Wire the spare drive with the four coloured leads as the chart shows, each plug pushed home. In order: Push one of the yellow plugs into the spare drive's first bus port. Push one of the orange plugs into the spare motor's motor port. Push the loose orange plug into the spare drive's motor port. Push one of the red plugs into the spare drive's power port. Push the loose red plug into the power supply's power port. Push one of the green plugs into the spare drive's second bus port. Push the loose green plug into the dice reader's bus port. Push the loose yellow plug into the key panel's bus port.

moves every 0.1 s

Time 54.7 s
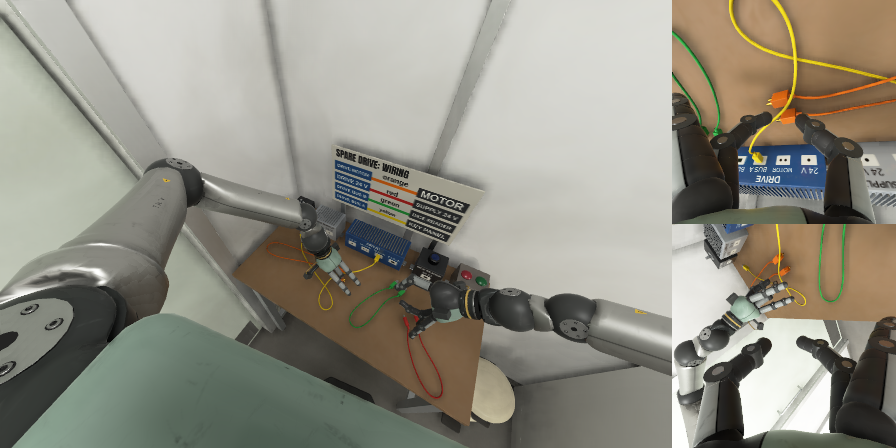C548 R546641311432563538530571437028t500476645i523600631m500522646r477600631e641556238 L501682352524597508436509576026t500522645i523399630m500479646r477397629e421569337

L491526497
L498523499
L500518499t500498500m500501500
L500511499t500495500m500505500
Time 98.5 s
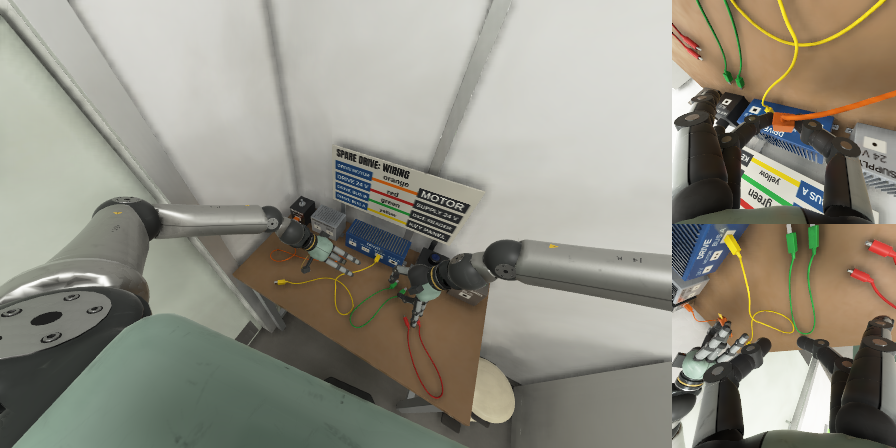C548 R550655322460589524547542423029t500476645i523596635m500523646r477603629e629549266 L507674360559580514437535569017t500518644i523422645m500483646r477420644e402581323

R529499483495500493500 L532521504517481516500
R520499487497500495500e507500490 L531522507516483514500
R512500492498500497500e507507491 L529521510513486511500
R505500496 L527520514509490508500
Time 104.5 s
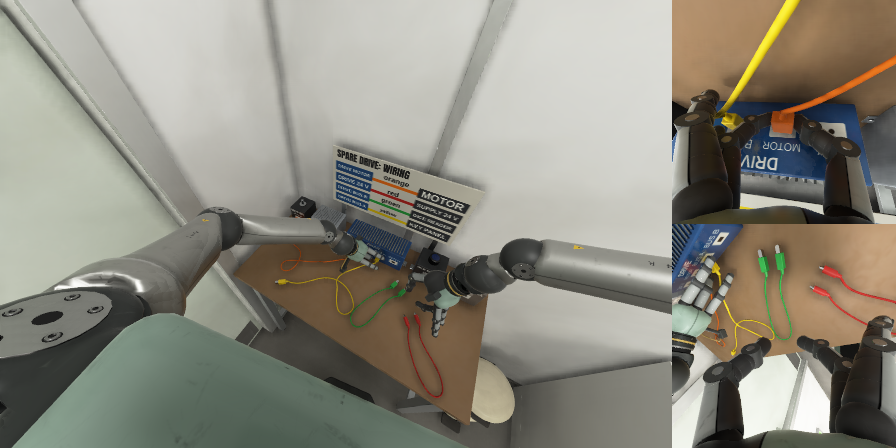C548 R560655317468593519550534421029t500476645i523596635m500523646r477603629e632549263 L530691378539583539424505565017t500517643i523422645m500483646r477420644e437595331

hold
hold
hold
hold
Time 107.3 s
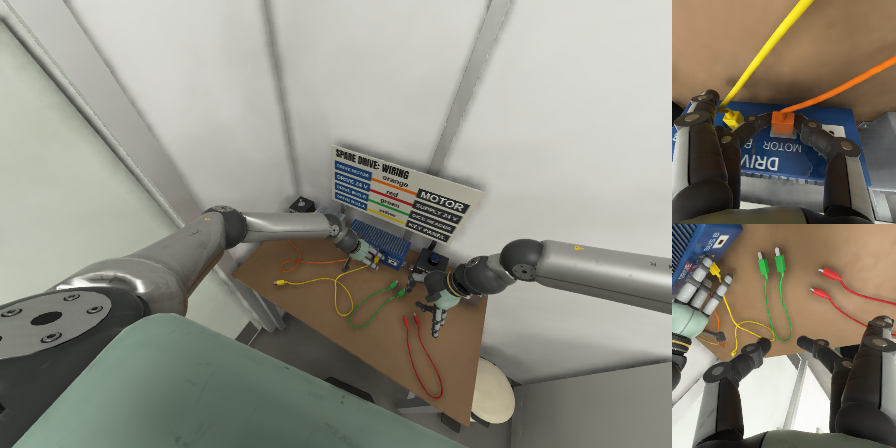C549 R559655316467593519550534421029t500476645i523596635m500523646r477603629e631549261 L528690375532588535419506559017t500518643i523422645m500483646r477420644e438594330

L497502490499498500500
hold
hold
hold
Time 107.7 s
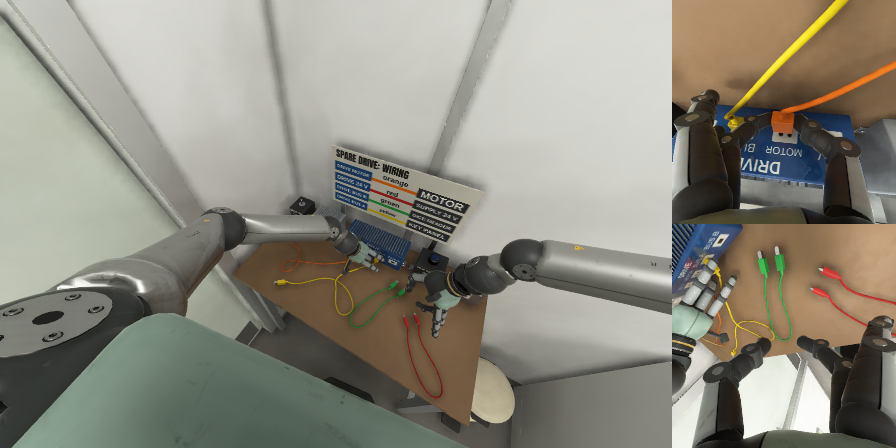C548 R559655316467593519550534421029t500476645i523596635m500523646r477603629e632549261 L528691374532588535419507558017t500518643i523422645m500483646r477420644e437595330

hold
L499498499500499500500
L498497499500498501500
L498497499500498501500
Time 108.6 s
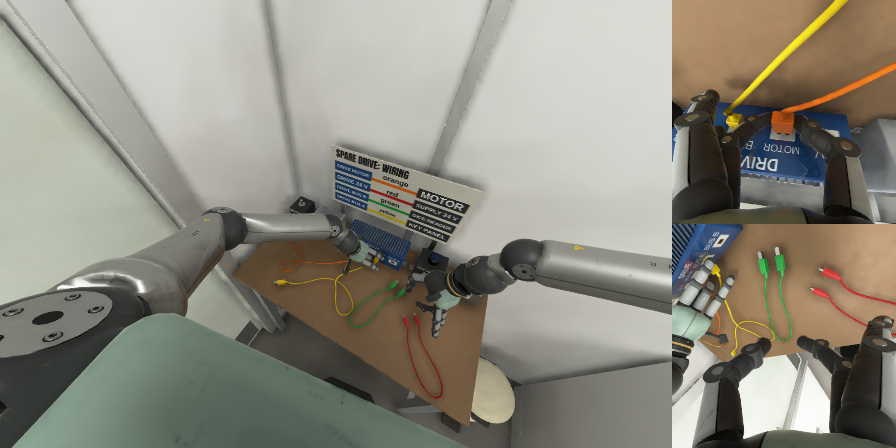C548 R559655316467593519550534421029t500476645i523596635m500523646r477603629e631549261 L528690374530589535417507555017t500518643i523422645m500483646r477420644e437595330

L498500500500504501500
L499499500
L500499501
L501499502
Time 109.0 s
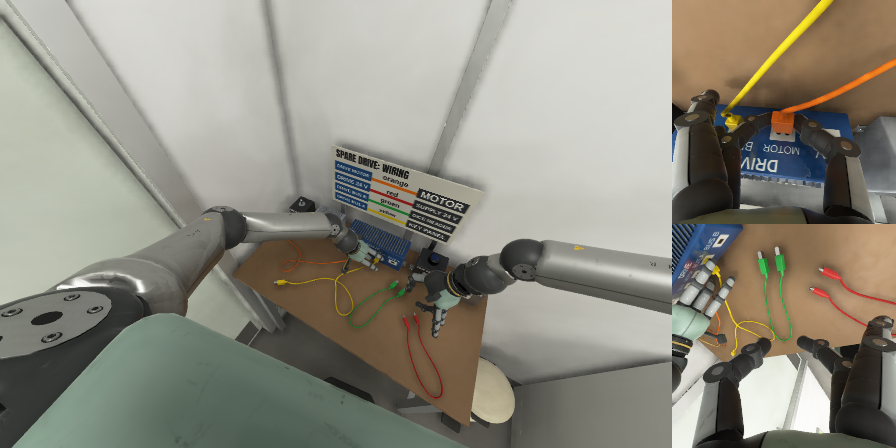C548 R559655316467593519550534421029t500476645i523596635m500523646r477603629e631549261 L528690375531589534419506558017t500518643i523422645m500483646r477420644e438594330

L501499502
L501499501
L501499502
L502499503500502500500
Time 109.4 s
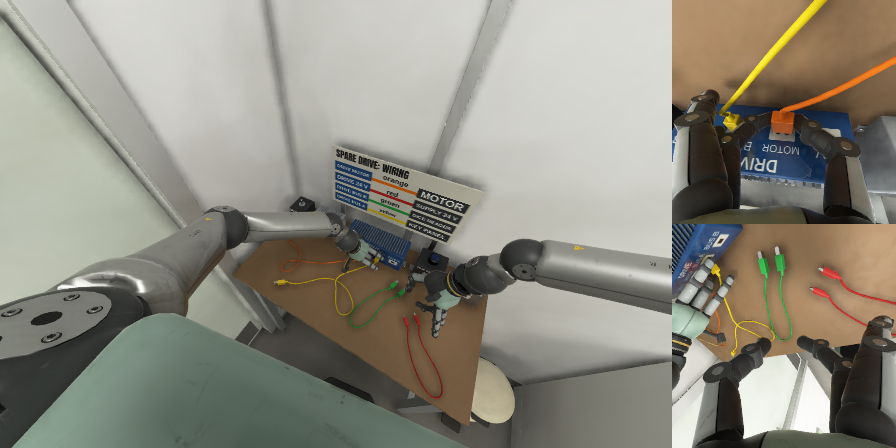C548 R559655316467593519550534421029t500476645i523596635m500523646r477603629e631549261 L528691375530589534419506558017t500518643i523422645m500483646r477420644e439594330

L503498504
L503498504501502499500
L503498504501501499500
hold
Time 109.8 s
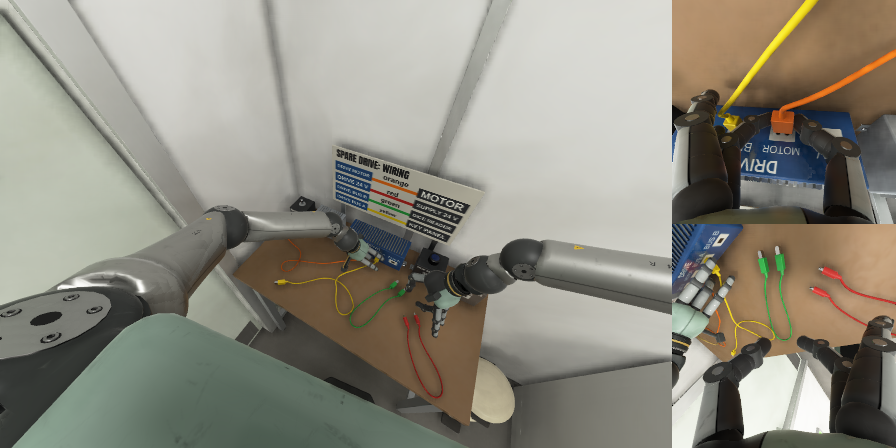C548 R560655317467593519550534421029t500476645i523596635m500523646r477603629e632549262 L528691376531589533420506560017t500517643i523422645m500483646r477420644e439594331

hold
L501497500501498499500
L499497497501497499500
L499500497500498500500
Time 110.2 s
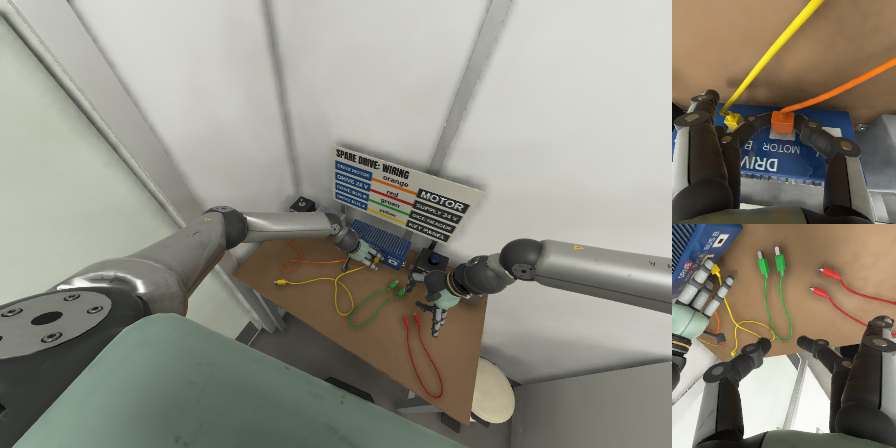C548 R560655317467593519550534421029t500476645i523596635m500523646r477603629e632549262 L528690376531589534419506559017t500517643i523422645m500483646r477420644e438594330

L499502497
L500500499
L500499501
L501499502
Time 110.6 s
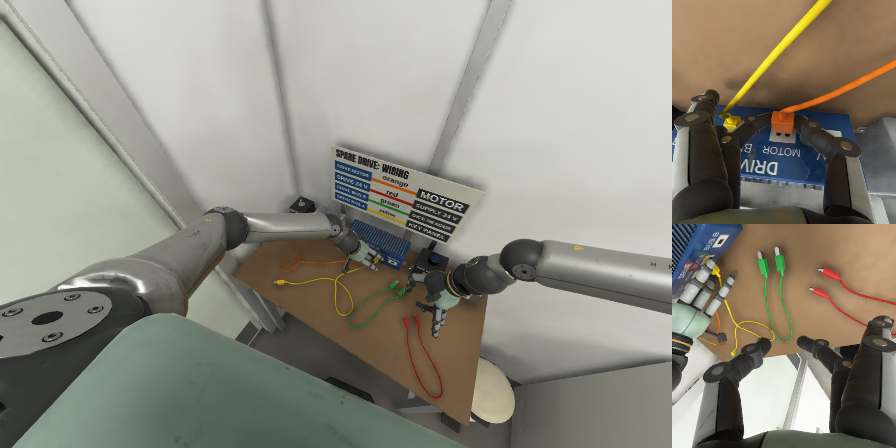C548 R559655316467593519550534421029t500476645i523596635m500523646r477603629e631549261 L528691375531589534419506558017t500517643i523422645m500483646r477420644e438595330

L502498503
L502498504500501500500
L502498504500503500500
L502498504501502499500
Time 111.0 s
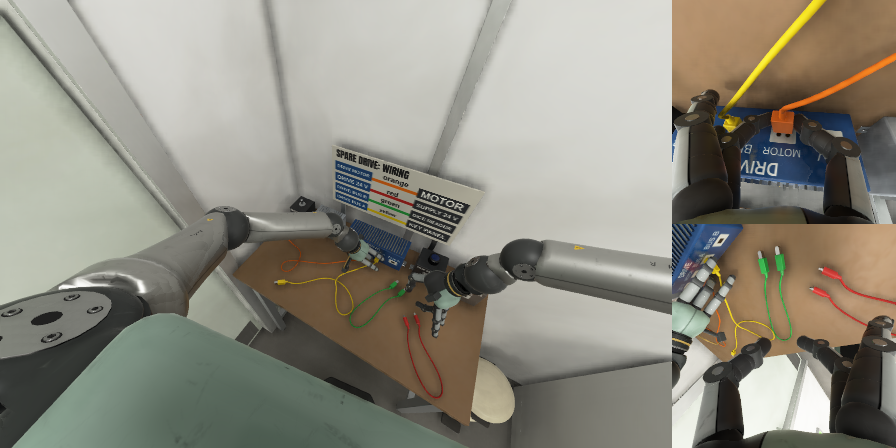C548 R560655317467593519550534421029t500476645i523596635m500523646r477603629e632549262 L528691376531589532420506560017t500517643i523422645m500483646r477420644e440595331

hold
hold
L500497501500498500500
L498497498500497500500
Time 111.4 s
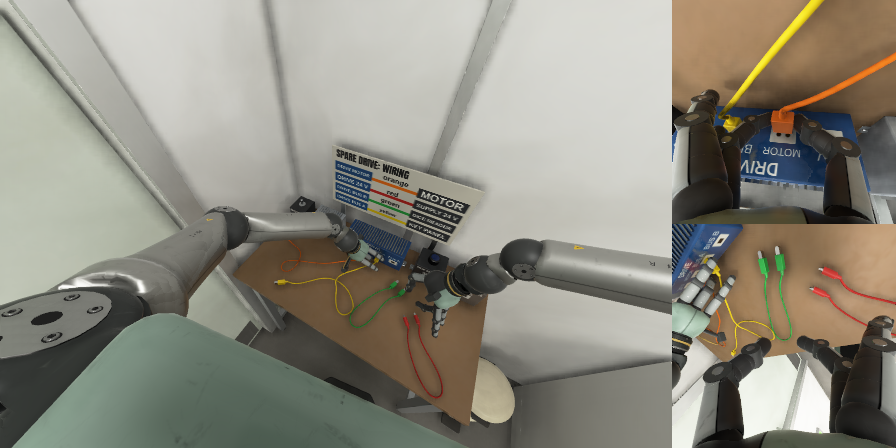C548 R560655317467593519550534421029t500476645i523596635m500523646r477603629e632549262 L528691376531589533420506559017t500517643i523422645m500483646r477420644e439595330

L498496498
L499496498
L500496499
L500498501
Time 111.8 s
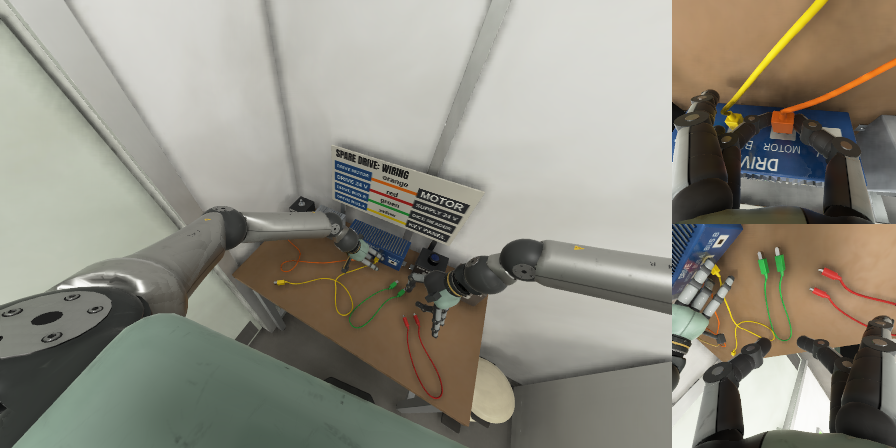C549 R559655316467593519550534421029t500476645i523596635m500523646r477603629e631549261 L528690375531589533419506558017t500517643i523422645m500483646r477420644e438594330

L501498502
L501499502
L501499503501501500500
L501498504501502500500
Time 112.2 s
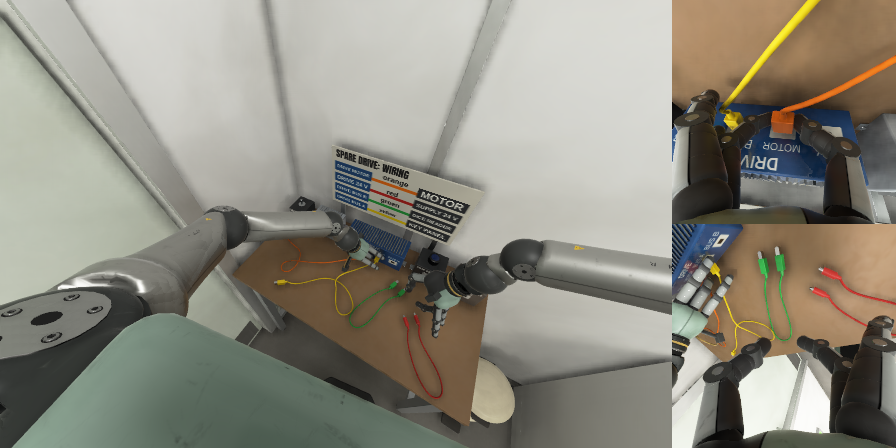C548 R559655316467593519550534421029t500476645i523596635m500523646r477603629e631549261 L528690376531589533419506559017t500517643i523422645m500483646r477420644e439594330

hold
hold
hold
L500499501500501500500
L500500502
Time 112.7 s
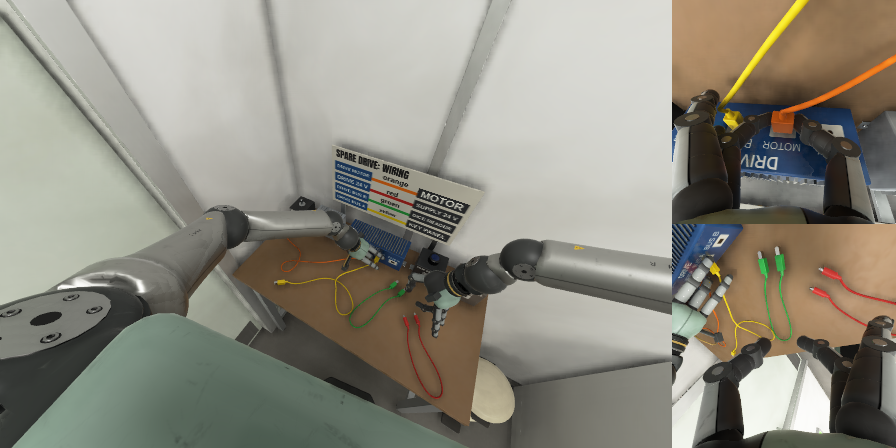C548 R559655316467593519550534421029t500476645i523596635m500523646r477603629e631549261 L528690376531589533421506560017t500517643i523422645m500483646r477420644e439594331

L501500502500503499500
L502499504501506499500
L503498505501506500500
L504497506
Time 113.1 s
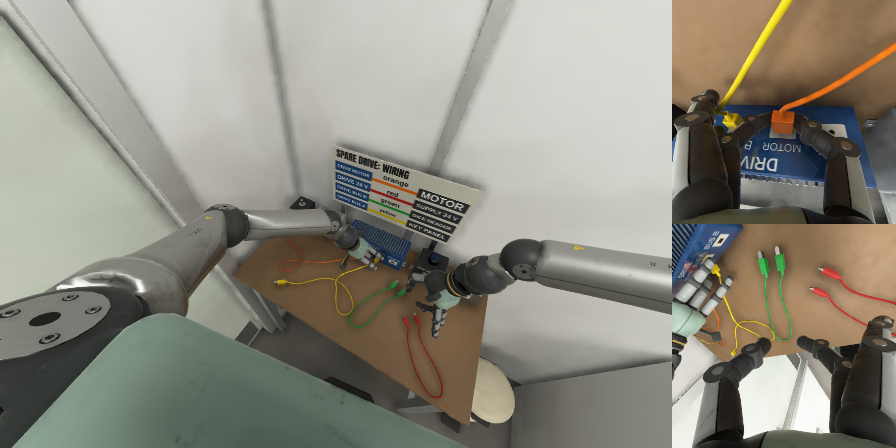C548 R560655316467593519550534421029t500476645i523596635m500523646r477603629e632549262 L529690377534589530425506566017t500517643i523422645m500483646r477420644e440593331

L506497508
L507496509
L507496510
hold
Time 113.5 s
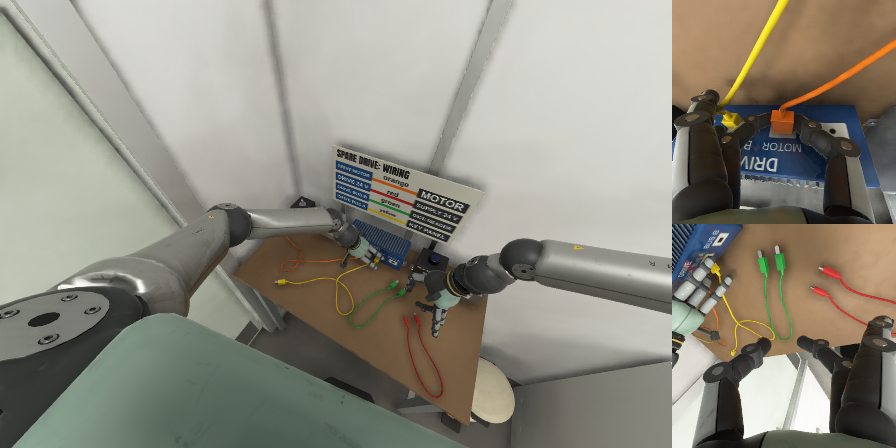C548 R560655317467593519550534421029t500476645i523596635m500523646r477603629e632549262 L529691378533589530425506566017t500517643i523422645m500483646r477420644e441593332

hold
L505497508
L504497506
L503497504
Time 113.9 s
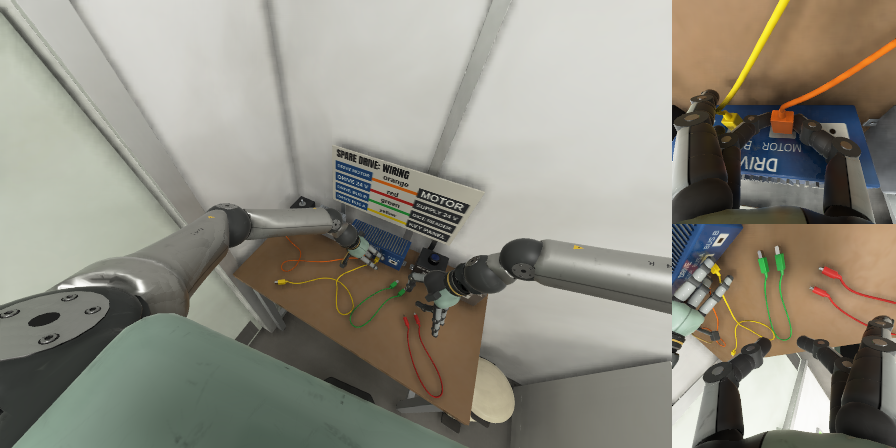C548 R560655317467593519550534421029t500476645i523596635m500523646r477603629e632549262 L529691378534589530425506566017t500517643i523421645m500483646r477420644e441593332

hold
hold
hold
L503497504500501500500
L502497503498504501500
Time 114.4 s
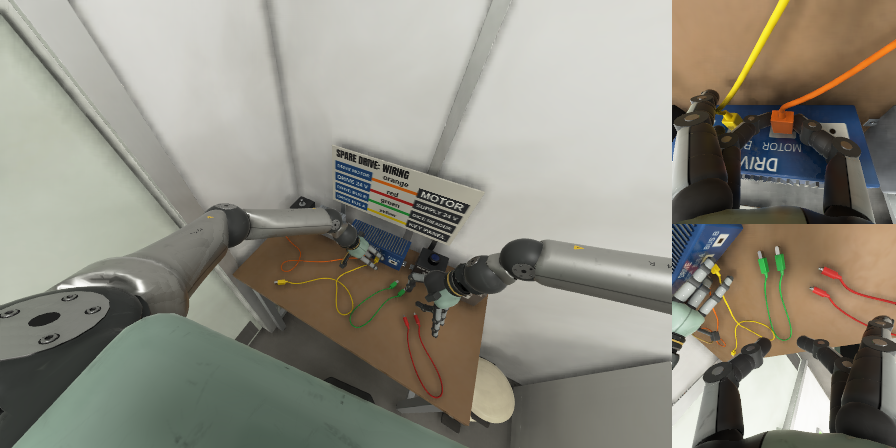C548 R560655317467593519550534421029t500476645i523596635m500523646r477603629e632549262 L529690378534589529426506567017t500517643i523421645m500483646r477420644e440593332

L502496503497505501500
L503495504
L505495506e509494504
L506495508501501500500
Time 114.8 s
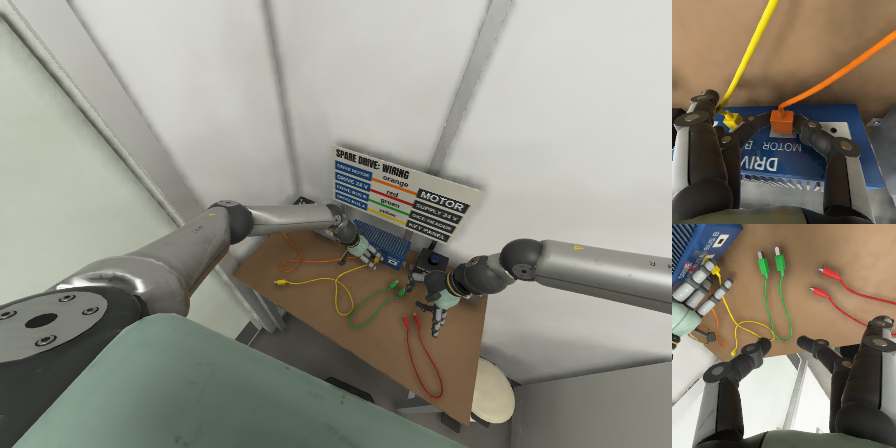C548 R559655316467593519550534421029t500476645i523596635m500523646r477603629e632549261 L529690378534591525429507570017t500517643i523421645m500482646r477420644e442591332

L507495510
L508495511
L500500500500500500500
hold
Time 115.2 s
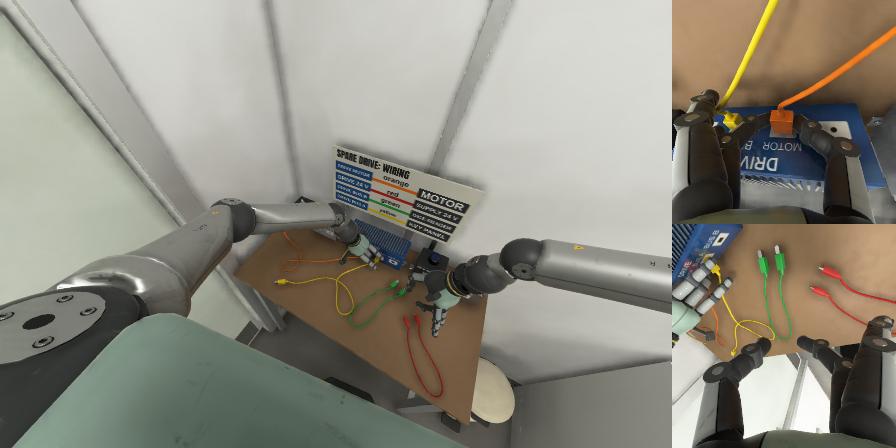C548 R560655317467593519550534421029t500476645i523596635m500523646r477603629e632549262 L529690379533591524429507570017t500517643i523421645m500482646r477420644e443591334

hold
hold
hold
hold
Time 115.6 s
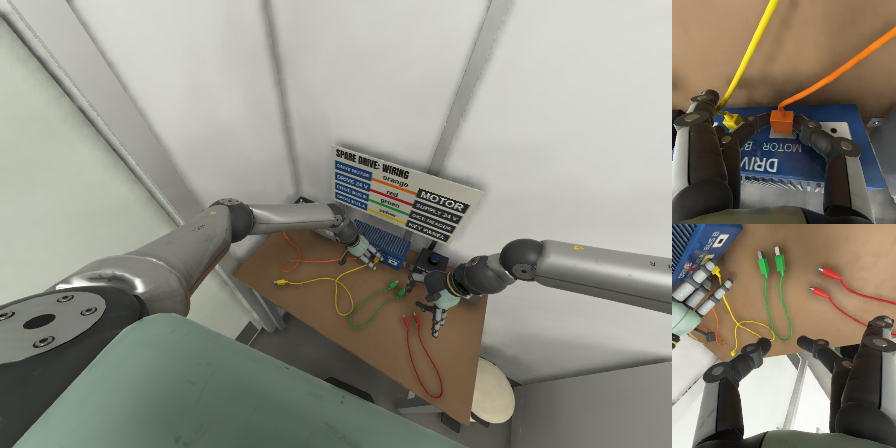C548 R559655316467593519550534421029t500476645i523596635m500523646r477603629e631549261 L529690378533591524429507570017t500517643i523421645m500482646r477420644e442591333

hold
hold
L502500501498501502500
L502499502496501504500
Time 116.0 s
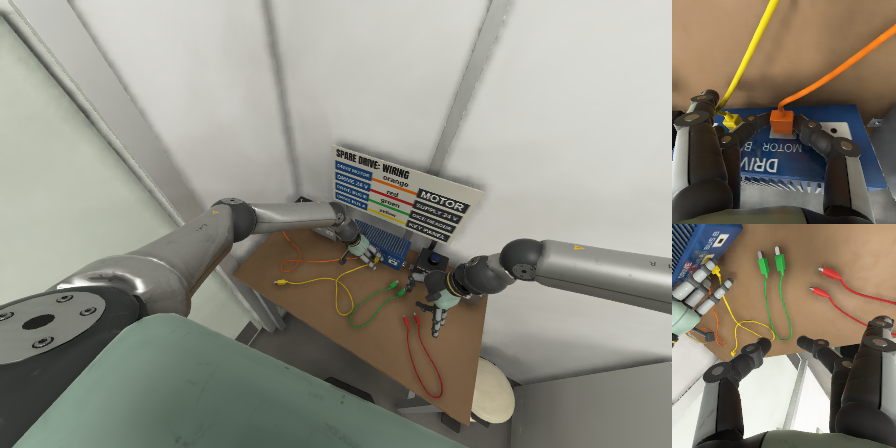C548 R560655317467593519550534421029t500476645i523596635m500523646r477603629e632549262 L529690378531592522429507570017t500517643i523421645m500482646r477420644e444591333

L502499503497501503500
L503498505
L504498506
L505498508
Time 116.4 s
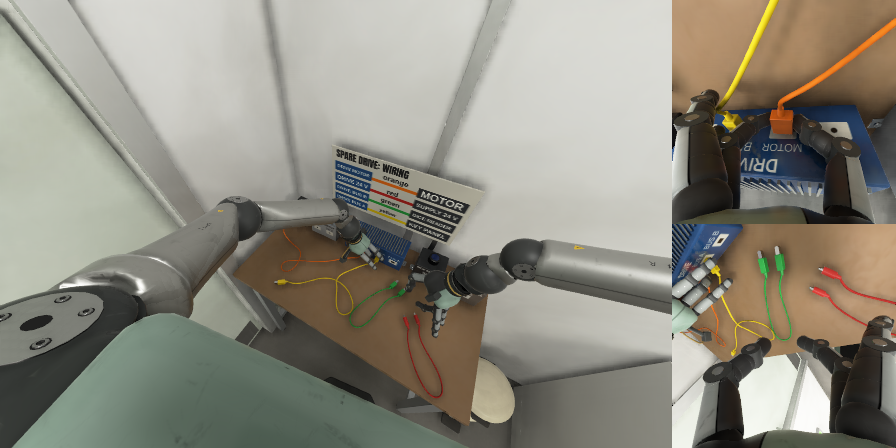C548 R560655317467593519550534421029t500476645i523596635m500523646r477603629e632549262 L529690379529594520429507570017t500517643i523421645m500482646r477420644e447590334

L506498510
L507497510
hold
L500500500500500500500
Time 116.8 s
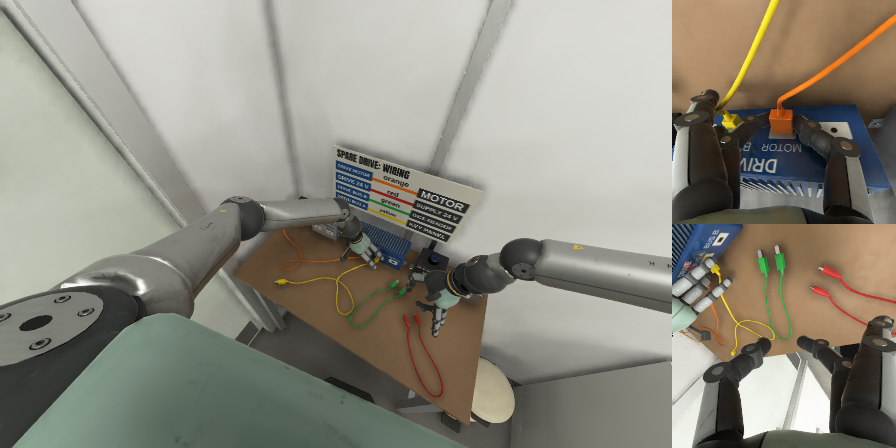C548 R560655317467593519550534421029t500476645i523596635m500523646r477603629e632549263 L530690379529594519429507570017t500516643i523421645m500482646r477420644e449590334

L500500500
L501501501
hold
hold
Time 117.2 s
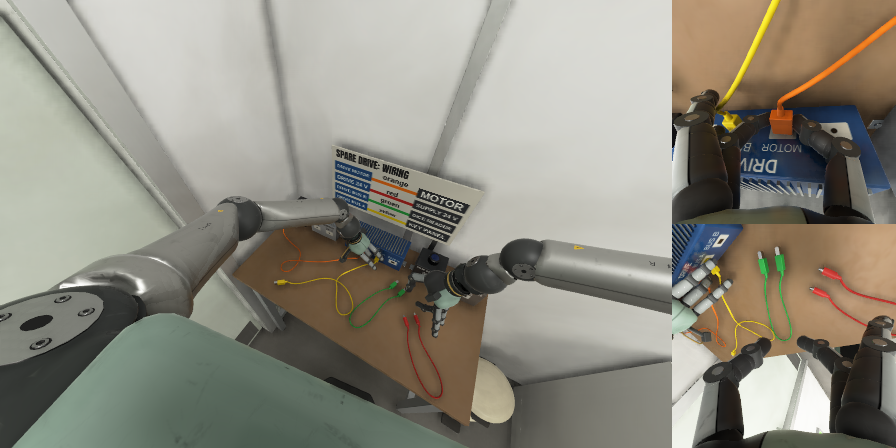C548 R560655317467593519550534421029t500476645i523596635m500523646r477603629e632549262 L529690378529594519429507570017t500517643i523421645m500482646r477420644e447590334

hold
L501500500500499500500
L500500499500498500500
L498499496501496500500
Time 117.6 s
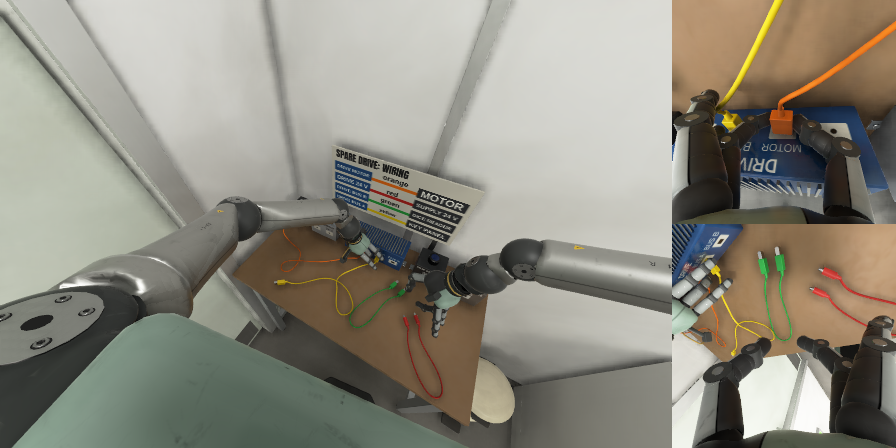C548 R559655316467593519550534421029t500476645i523596635m500523646r477603629e631549261 L529690378529594520427507568017t500517643i523421645m500482646r477420644e447590333

L496499493501495500500
L495500491500494500500
L494500489500495500500
L493500489500497501500
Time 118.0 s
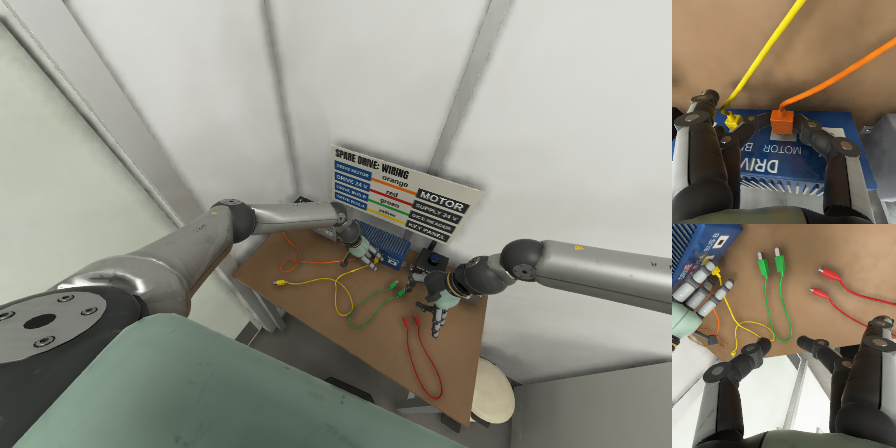C549 R559655316467593519550534421029t500476645i523596635m500523646r477603629e631549261 L527690374527593523422507563017t500517643i523421645m500482646r477420644e443591332

L495499493500497501500
hold
hold
L500500500
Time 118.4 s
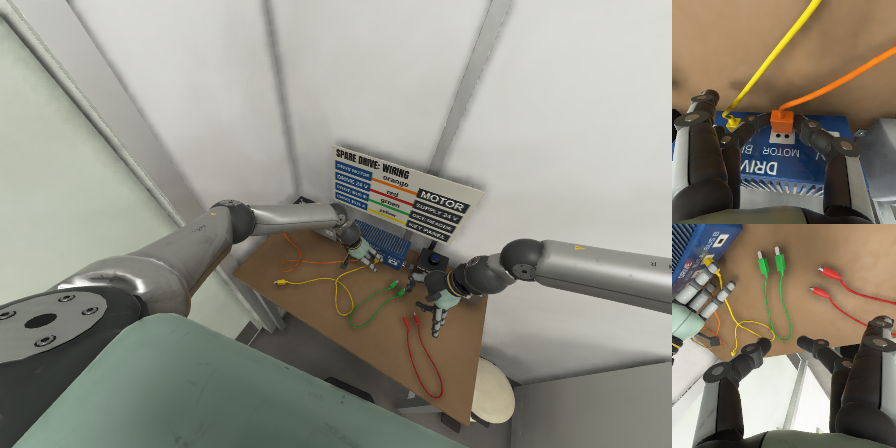C548 R559655316467593519550534421029t500476645i523596635m500523646r477603629e631549261 L527690374526594524421507561017t500517643i523421645m500482646r477420644e443592332

hold
hold
hold
hold
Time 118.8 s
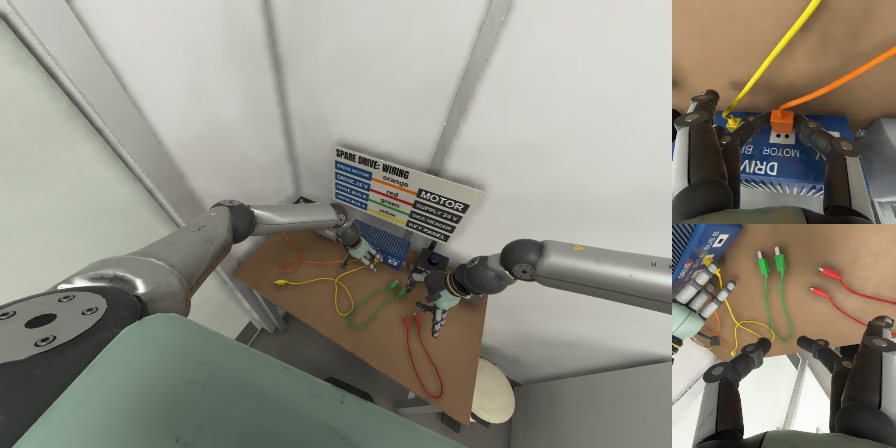C548 R559655316467593519550534421029t500476645i523596635m500523646r477603629e631549261 L527690374526594524421507561017t500517643i523421645m500482646r477420644e443592332

hold
hold
L501500499504501496500
L501500499507502492500
L500500499505502494500
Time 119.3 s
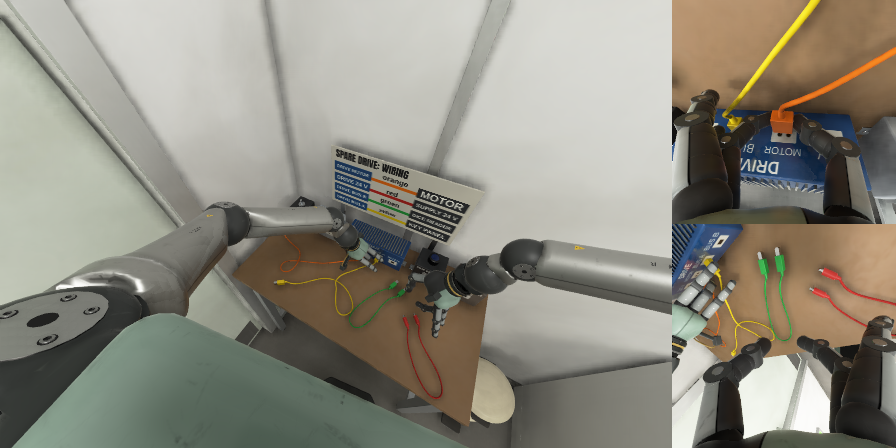C549 R559655316467593519550534421029t500476645i523596635m500523646r477603629e631549261 L527690374530592527422507562017t500517643i523421645m500482646r477420644e438593331

L500499501
L501499502
L501499502
L501498502
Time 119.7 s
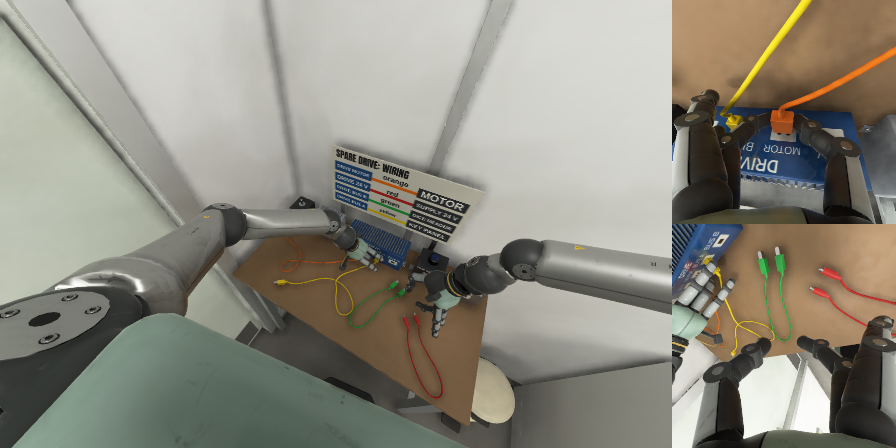C548 R559655316467593519550534421029t500476645i523596635m500523646r477603629e631549261 L528690375533590529423508563017t500517643i523421645m500482646r477420644e438593331

L501498502
L501499502
L502499502
hold
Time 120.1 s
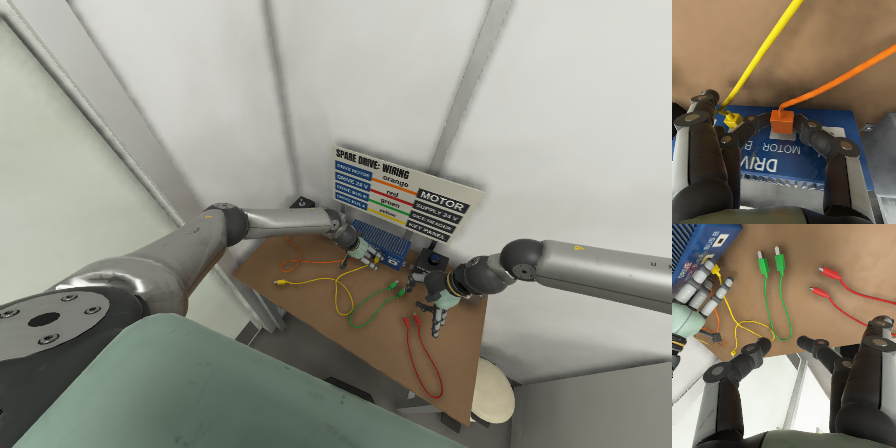C548 R559655316467593519550534421029t500476645i523596635m500523646r477603629e632549261 L528690376533590529423508563017t500517643i523421645m500482646r477420644e439593331

L501498501
hold
hold
L501498501501501500500
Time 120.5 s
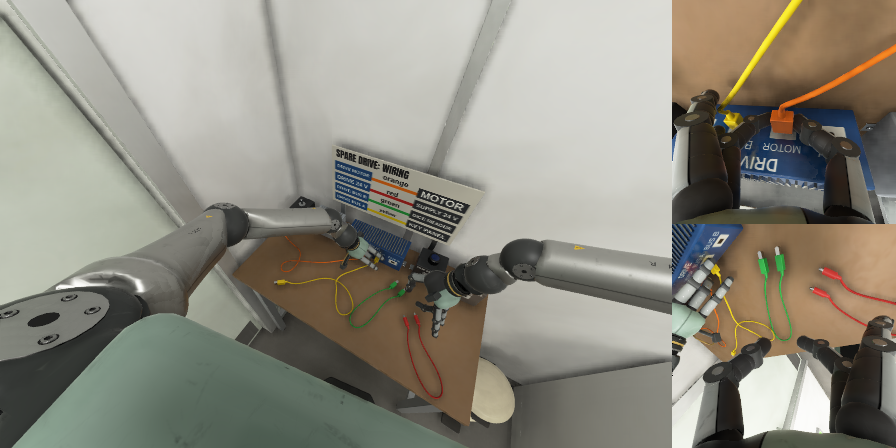C548 R559655316467593519550534421029t500476645i523596635m500523646r477603629e631549261 L528690376533590529423508563017t500517643i523421645m500482646r477420644e439593331

L501498503501502500500
L502498505500503500500
L503497506
L504496507
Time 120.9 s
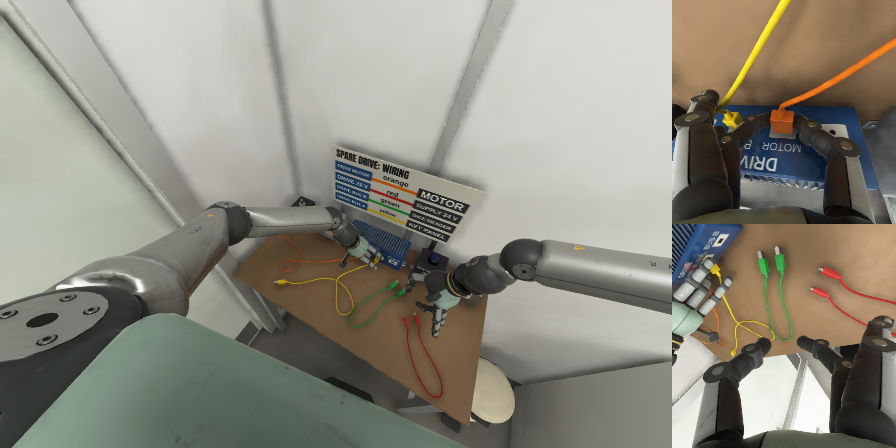C548 R559655316467593519550534421029t500476645i523596635m500523646r477603629e632549261 L529690377534590527425508566017t500517643i523421645m500482646r477420644e440592332

L505496508
L506496509
L506496509
L506496508
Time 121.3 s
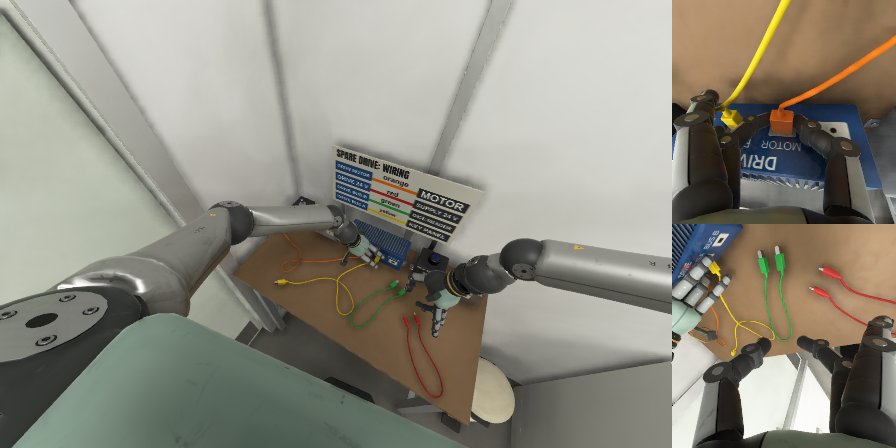C548 R560655317467593519550534421029t500476645i523596635m500523646r477603629e632549262 L530690379534590527426508566017t500517643i523421645m500482646r477420644e442592333

L505496506
L504496504
L502497502
L502497501
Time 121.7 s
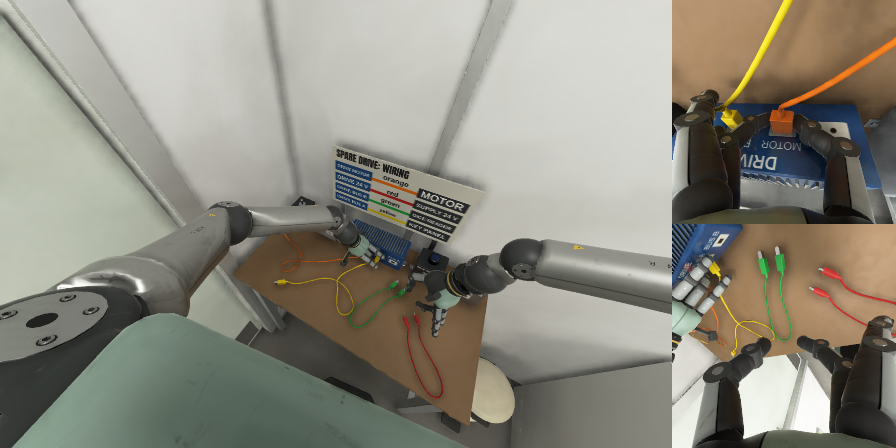C548 R560655317467593519550534421029t500476645i523596635m500523646r477603629e632549262 L529690378534590527425508566017t500517643i523421645m500482646r477420644e442592332

L502497501
hold
hold
L501497499
L500498498
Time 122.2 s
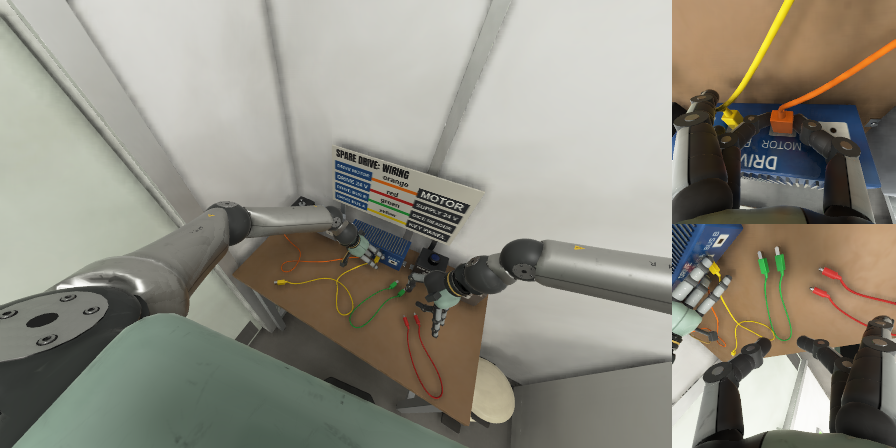C548 R559655316467593519550534421029t500476645i523596635m500523646r477603629e631549261 L529690378534590528425508566017t500517643i523421645m500482646r477420644e441592332

hold
L500498498
hold
hold
R508499494i500507494 L500498499t500479490i500498499m500537479r500499499
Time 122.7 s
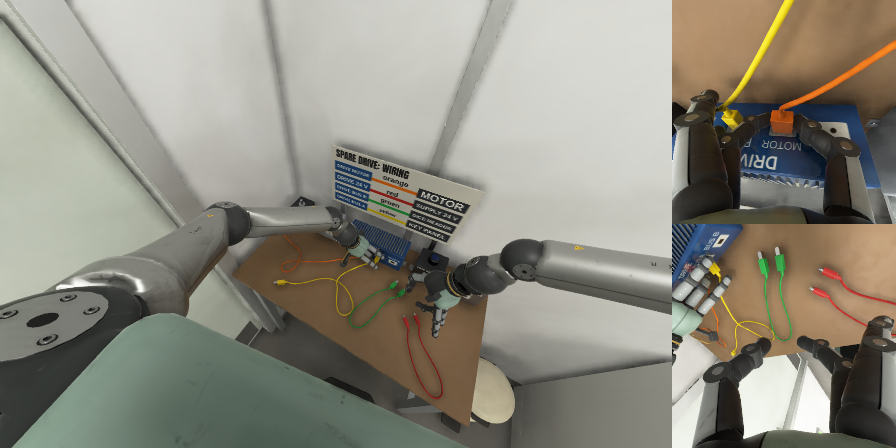C549 R560655316467593519550534421029t500476645i523596635m500523646r477603629e631549261 L529690377534590528425508566017t500517643i523421645m500482646r477420644e440592331

R518500487t500505499i500506495m500494499r500499501 L501498500t500491496i500489494m500520490r500490494
R530499479t500502500i500506494m500499500r500500499 Lt500505501i500485491m500500499r500483489
R539498473t500503499m500497499r500499500e522505456 Lt500510501i500481487m500492500r500483489
R545498471t500499500i500503497m500501501r500500499e522506449 L499495499t500511502i500484488m500491501r500487491
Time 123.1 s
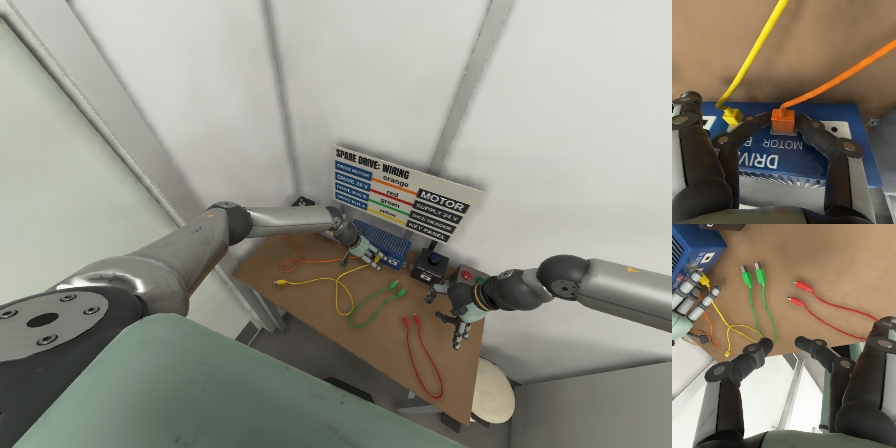C548 R574655307467593519550534421024t500478645i523599632m500520646r477599632e639549247 L529689378534590528425508566026t500523644i523405635m500479646r477404634e440592332

R548499471t500499500r500504497e516501449 L497492498t500510501m500491500r500491493
R548498470r500504496e513504447 L493486496t500506501m500496500
R546498470e509506448 L489478492t500502500m500499500
R543499471r500501499 L483465488t500499500m500501500
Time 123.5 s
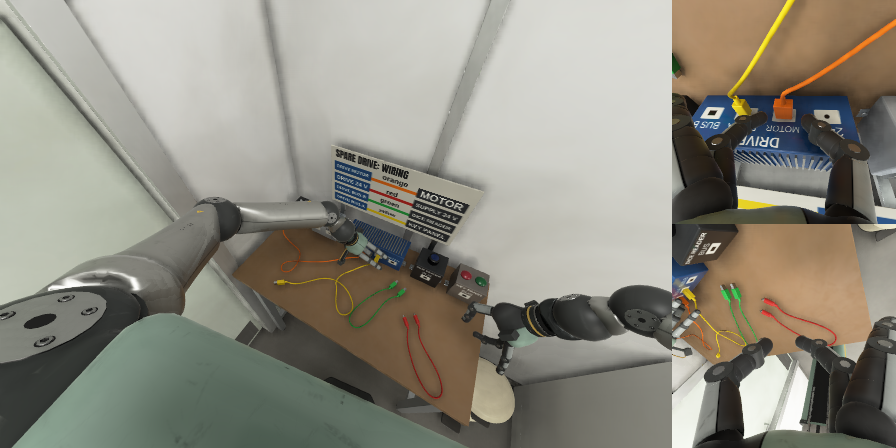C548 R593655295467592519550534421026t500478645i523600632m500521647r477602630e644551222 L527684376534590528425508566039t500529645i523398629m500473646r477398630e435590332

R536499476i500504496 L480456485e471479504
R526499482 L483462488
R516499489 L490477492
R508500495 L495489496
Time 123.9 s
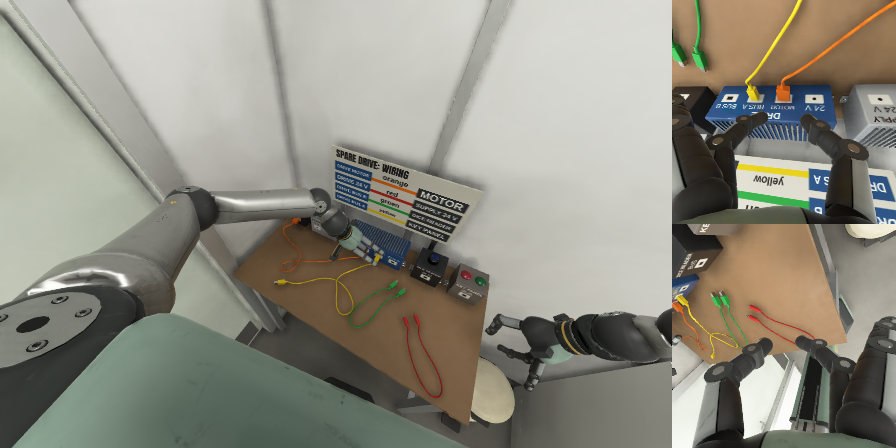C548 R606655287467592519550534421026t500477645i523600632m500521647r477603629e645551210 L521668371534590528425508566037t500528645i523397629m500474646r477398630e425583334

hold
L499499500
hold
R498498498
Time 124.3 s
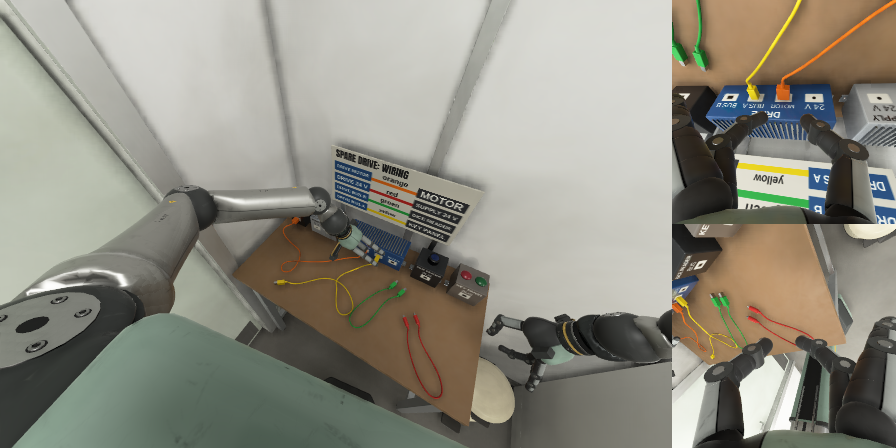C548 R606655287467593519550534421026t500477645i523600632m500521647r477603629e645551209 L520668371534590528425508566037t500528645i523397629m500474646r477398630e424582334

hold
Lt500502501m500498501
Lt500513504m500487503
Lt500527505m500469504
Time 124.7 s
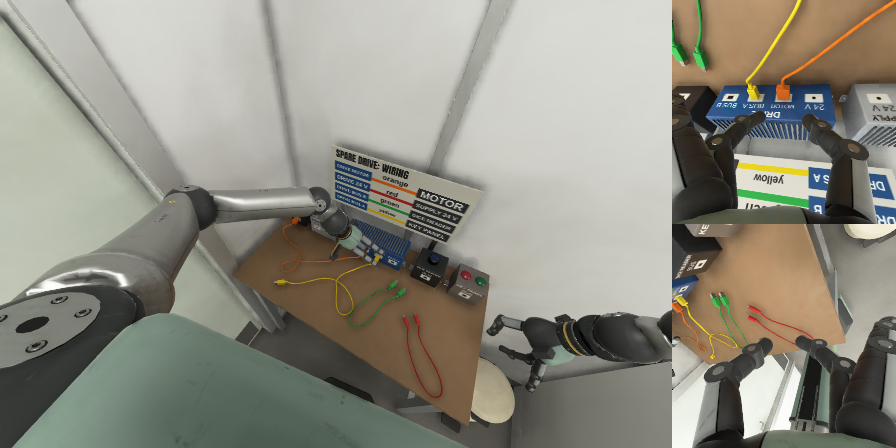C548 R606655287467593519550534421026t500477645i523600632m500521647r477603629e645551209 L520668371534590528425508566043t500531646i523397629m500471648r477398630e425582334

Lt500538501m500460500
Lt500535498m500464497
Lt500525496
Lt500515496
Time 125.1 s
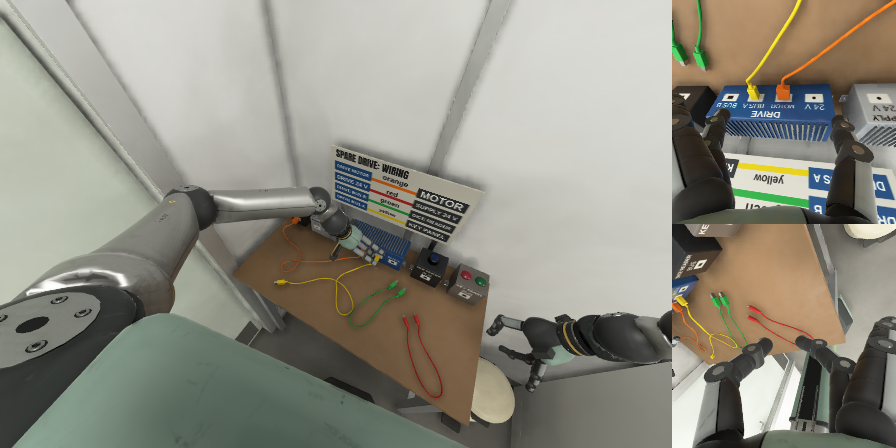C548 R606655287467593519550534421026t500477645i523600632m500521647r477603629e645551209 L520668371534590528425508566122t500568648i523397629m500429648r477398630e425582334

Lt500509497m500497499
Lt500505498
L502500495500499499500t500499499m500503500
L506501488500496499500t500494500m500507500
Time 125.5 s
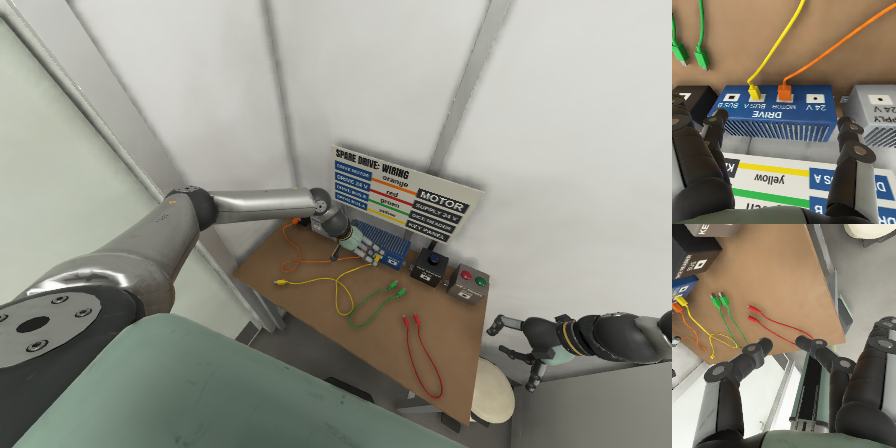C548 R606655287467593519550534421026t500477645i523600632m500521647r477603629e645551209 L521668370534590528424508565126t500574646i523397629m500428647r477398630e425583333

L513502479500492500500t500490500m500510500
L520504470501488500500t500490499m500510499
L526507462501486499500t500491499m500510499
L526507459501485499500t500492499m500510499
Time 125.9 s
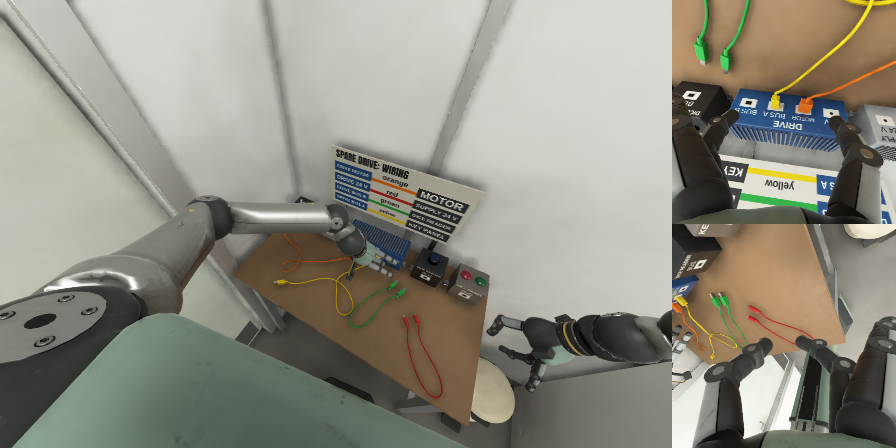C548 R606655287467593519550534421026t500477645i523600632m500521647r477603629e645551209 L529670359530589534415509552106t500563645i523397629m500440647r477398630e432589333

L527507458501484499500t500494500m500510500e541521494
L528507459500484500500t500494500m500511500
L528508460500484500500t500493500m500512499
L528509458501484499500t500492500m500512494
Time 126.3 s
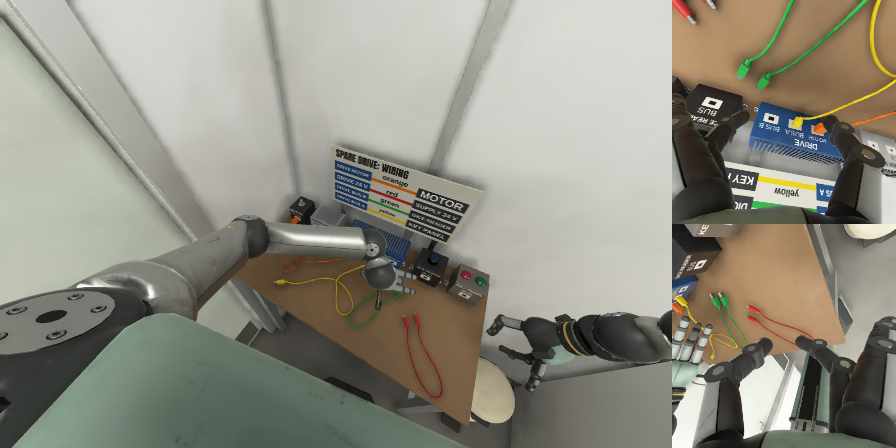C548 R606655287467593519550534421026t500477645i523600632m500521647r477603629e645551209 L543674339520589541404509527084t500556645i523397629m500454646r477398630e451599328

L527510459501484499500t500492500m500512490
L526512460501484500500t500491500m500511487
L526514461501484500500t500491497m500510489
L527516461501484499500t500491494m500510494e542523455
